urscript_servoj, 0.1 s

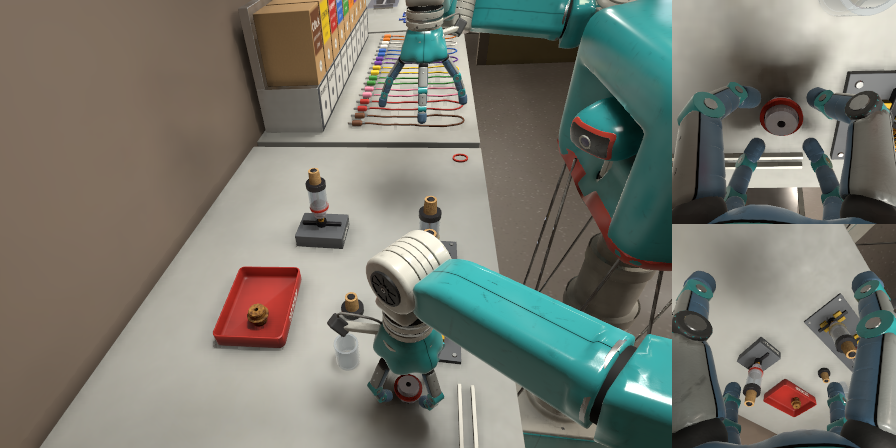R joints 93 29 -50 91 96 -114 -7, 416 -49 256, 0 0 -100, 0 100 0, 126, tips 0 -73 123, 72 0 123, 0 72 123, -72 0 123. L joints 56 78 -60 107 -93 82 -7, 429 388 39, 0 0 -100, 67 -74 0, 54, tips 0 34 123, 34 0 123, 0 -34 123, -34 0 123. Torso joints 455. Base. Camera 425 689 564, 19 -76 -63, -98 -16 -10
servoj([1.6214, 0.5029, -0.8652, 1.5867, 1.6741, -1.9846, -0.1229]) # right
rq_move(0) # right
set_thumb([0.000, -0.073, 0.123]) # right
set_index([0.072, 0.000, 0.123]) # right
set_middle([0.000, 0.072, 0.123]) # right
set_ring([-0.072, 0.000, 0.123]) # right
servoj([0.9796, 1.3590, -1.0423, 1.8658, -1.6255, 1.4359, -0.1222]) # left
rq_move(146) # left
set_thumb([0.000, 0.034, 0.123]) # left
set_index([0.034, 0.000, 0.123]) # left
set_middle([0.000, -0.034, 0.123]) # left
set_ring([-0.034, 0.000, 0.123]) # left
set_torso([0.455])
set_base([0.000, 0.000, 0.0000])

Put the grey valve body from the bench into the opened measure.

servoj([0.9748, 1.3585, -1.0438, 1.8674, -1.6297, 1.4310, -0.1212]) # left
set_thumb([0.000, 0.033, 0.123]) # left
set_base([0.000, 0.000, -0.0002])
